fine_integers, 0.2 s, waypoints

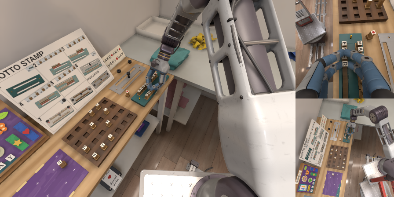R 773 190 38, -49 31 -82, 53 85 1, 0, tips 18 -6 146, 18 4 146, -18 13 146, -18 -12 146. Base. Head 2 52. Camera 278 193 578, 61 2 -79, 4 -100 0
77322,18994,3766,-6991,-24437,-2367,0,1842,-635,14559,1842,393,14591,-1842,1251,14605,-1842,-1169,14608,0,0,0,404,9095

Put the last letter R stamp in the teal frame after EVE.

77219,19091,3366,-6994,-24440,-2374,30,1842,-1035,14659,1842,993,14591,-1842,1051,14605,-1842,-1069,14608,0,3,2,424,9095
